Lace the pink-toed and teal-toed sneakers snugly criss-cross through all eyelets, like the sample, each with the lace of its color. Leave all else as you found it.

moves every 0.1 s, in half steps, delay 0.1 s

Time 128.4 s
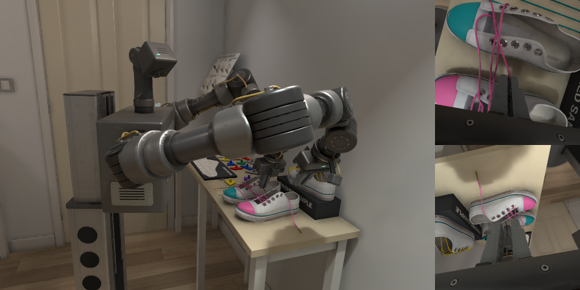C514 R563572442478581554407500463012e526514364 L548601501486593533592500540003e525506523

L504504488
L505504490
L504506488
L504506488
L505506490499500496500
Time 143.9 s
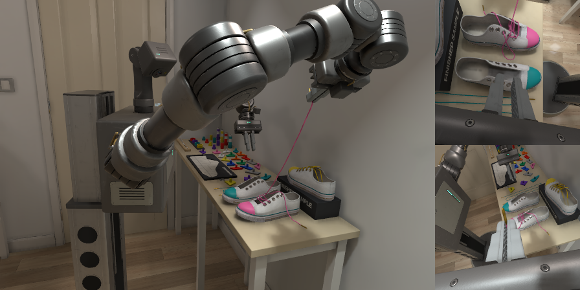C514 R558507421477552582597505525002e502496351 L538572528512581443402500480013e488516616

R504476488
hold
R499494498
hold
hold
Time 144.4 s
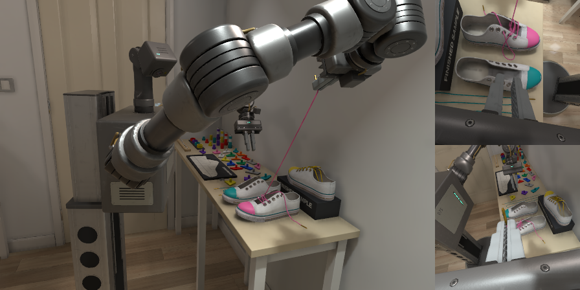C514 R559501418476547585596500527002e502496351 L538572528512581443402500480013e488516616

hold
hold
R500500500
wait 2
R499496498
R501492496
R501492496
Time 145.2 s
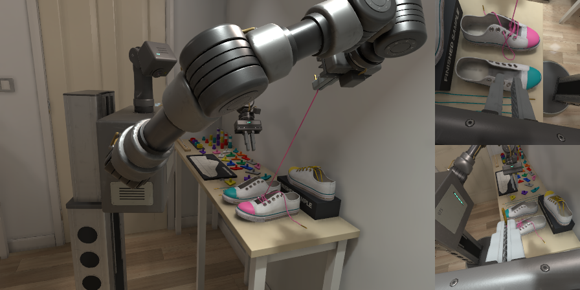C514 R559501417476547585596500527002e502496351 L538572528512581443402500480013e488516616

hold
R499498498
hold
hold
hold
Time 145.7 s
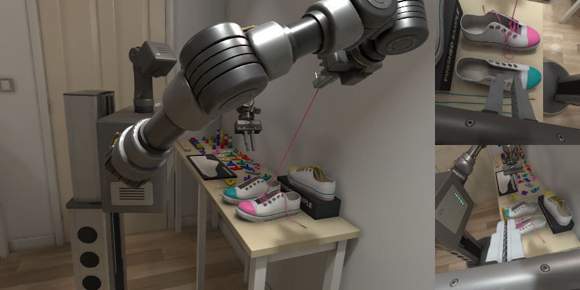C514 R559500417476547585596500527002e502495351 L538572528512581443402500480013e488516616

R494510515497500499500
R487522536493500498500
R473544570484500497500
R463560601477502495500
R456572619474502492500
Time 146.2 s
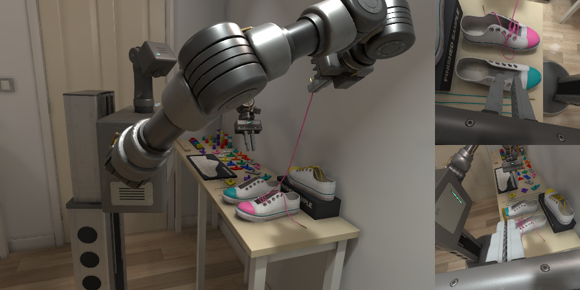C514 R557504423476551583596500527002e502495351 L538572528512581443402500480013e488516616

R454574619474502492500
R456582612472502493500
R462592600470504491500
R471612571465502489500
R482626540460502488500e512464561
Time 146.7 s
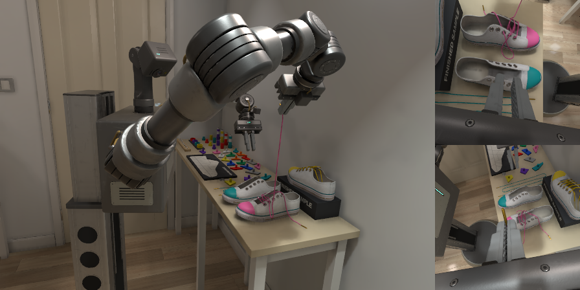C514 R546523450482570569597500525002e505491358 L538572528512581443402500480013e488516616

R489638517456500490500e512464568
R490644508454500488500
R491648505454500488500
R494648506451500487500
R504640511449502488500
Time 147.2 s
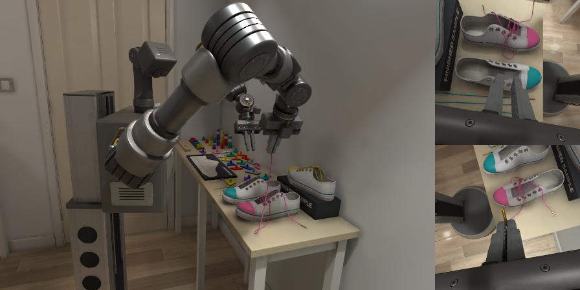C514 R543556456490591540597500525002e510484375 L538572528512581443402500480013e488516616

R515630518447504486500e547498657
R529616528445506487500e542510686
R539606535442506486500e532526707
R550586542444504485500e525550705
R555566545449504486500e520574683
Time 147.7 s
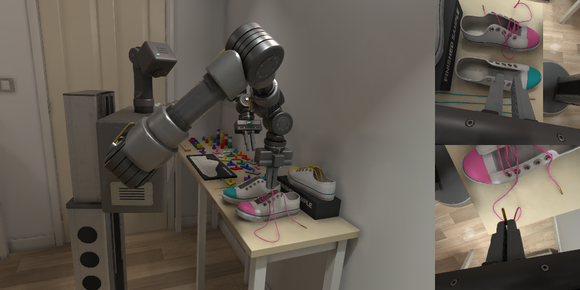C514 R548587461500600496598501522002e520486414 L538572528512581443402500480013e488516616

R546548543461502490500e517580642
R531540536472500493500e510574604
R516526522484500495500e506550561
R504516511e505530528
Re505512509
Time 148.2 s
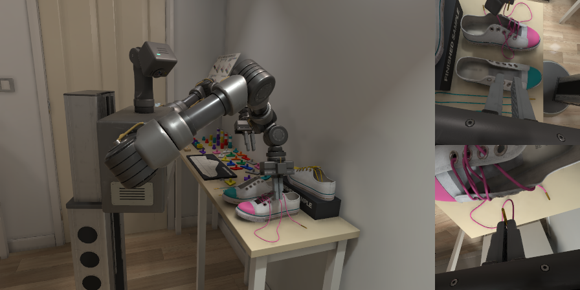C514 R557600470507594466598500520002e524502446 L539572528512581443402500480013e488516616

R501502502500500500500 L499498498
hold
hold
hold
hold
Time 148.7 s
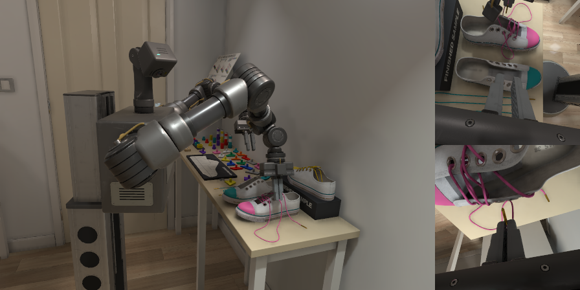C514 R557601471507593465598500520002e524504447 L538572528512581443402500480013e488516616

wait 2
R497502503500502500509
R496506508e508514504
R495508510e510518505
R496506512e508518506
R498504511e503512509
